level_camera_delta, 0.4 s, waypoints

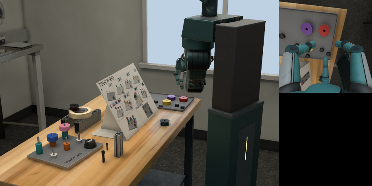R 247 661 2184, 1 100 8, 67 5 -74, 61, tips 0 -39 152, 33 19 153, -33 19 153. Base. Camera 780, 0 31 95, 100 1 0

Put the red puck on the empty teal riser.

R509540543491504500500t500500500i500500500m500500500 B500500500
